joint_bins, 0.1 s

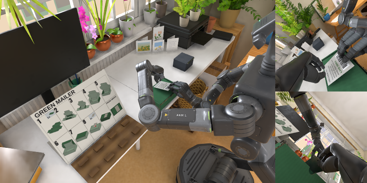R joints 42 21 -92 109 -81 -86 84, 451 9 839, 98 -2 -21, 21 18 96, 0, tips 16 43 124, 22 54 125, 3 51 125, -12 50 121, -27 50 110. L joints 77 26 -66 80 100 -64 -46, 545 3 847, 3 -18 -98, -2 98 -18, 7, tips 15 -36 125, 21 -57 126, 4 -58 125, -13 -58 122, -28 -60 109. Torso joints 200. Base. Camera 52 760 1609, 48 -54 -69, -76 -65 -2

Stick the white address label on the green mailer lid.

127 127 128 126 127 127 129 0 128 128 128 128 128 128 128 128 128 128 128 128 128 128 128 127 128 127 129 128 129 128 18 128 128 128 128 128 128 128 128 128 128 128 128 128 128 128 128 128 128 128
